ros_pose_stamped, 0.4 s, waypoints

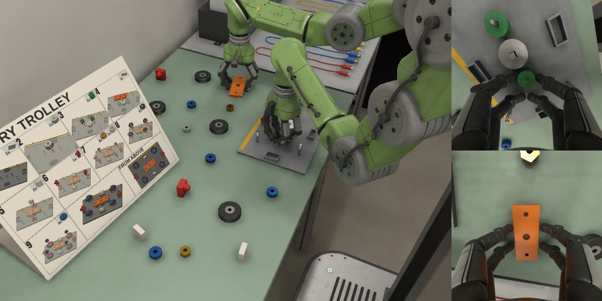R 588 -247 14, 0 0 -100, 96 28 0, 43, tips 18 -29 147, 18 30 146, -18 30 146, -18 -31 146. L 378 -59 24, 0 0 -100, -88 47 0, 27, tips 18 21 147, 18 -22 147, -18 -9 143, -18 9 143. Base. Camera 139 765 785, 31 -65 -69, -90 -44 0
right_pose: {position: {x: 0.5883, y: -0.2469, z: 0.0145}, orientation: {x: 0.600, y: 0.800, z: 0.001, w: 0.001}}
right_gripper: {position: 0.0428}
right_thumb: {thumb_x: 0.0182, thumb_y: -0.0289, thumb_z: 0.1466}
right_index: {index_x: 0.0184, index_y: 0.0299, index_z: 0.1462}
right_middle: {middle_x: -0.0184, middle_y: 0.0301, middle_z: 0.1463}
right_ring: {ring_x: -0.0184, ring_y: -0.0310, ring_z: 0.1462}
left_pose: {position: {x: 0.3782, y: -0.0592, z: 0.0235}, orientation: {x: 0.515, y: -0.857, z: 0.002, w: 0.002}}
left_gripper: {position: 0.0271}
left_thumb: {thumb_x: 0.0184, thumb_y: 0.0206, thumb_z: 0.1469}
left_index: {index_x: 0.0184, index_y: -0.0225, index_z: 0.1467}
left_middle: {middle_x: -0.0184, middle_y: -0.0087, middle_z: 0.1429}
left_ring: {ring_x: -0.0184, ring_y: 0.0088, ring_z: 0.1428}
base: {forward: 0.0000, left: 0.0000, turn_left: 0.000}

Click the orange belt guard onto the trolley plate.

right_pose: {position: {x: 0.5860, y: -0.2464, z: 0.0089}, orientation: {x: 0.600, y: 0.800, z: 0.000, w: -0.001}}
right_gripper: {position: 0.0230}
right_thumb: {thumb_x: 0.0182, thumb_y: -0.0187, thumb_z: 0.1440}
right_index: {index_x: 0.0184, index_y: 0.0152, index_z: 0.1426}
right_middle: {middle_x: -0.0184, middle_y: 0.0155, middle_z: 0.1427}
right_ring: {ring_x: -0.0184, ring_y: -0.0157, ring_z: 0.1436}
left_pose: {position: {x: 0.3917, y: -0.0292, z: 0.0762}, orientation: {x: 0.515, y: -0.857, z: 0.002, w: 0.001}}
left_gripper: {position: 0.0379}
left_thumb: {thumb_x: 0.0184, thumb_y: 0.0267, thumb_z: 0.1469}
left_index: {index_x: 0.0184, index_y: -0.0264, index_z: 0.1468}
left_middle: {middle_x: -0.0184, middle_y: -0.0251, middle_z: 0.1463}
left_ring: {ring_x: -0.0184, ring_y: 0.0252, ring_z: 0.1462}
base: {forward: -0.0002, left: -0.0001, turn_left: 0.000}
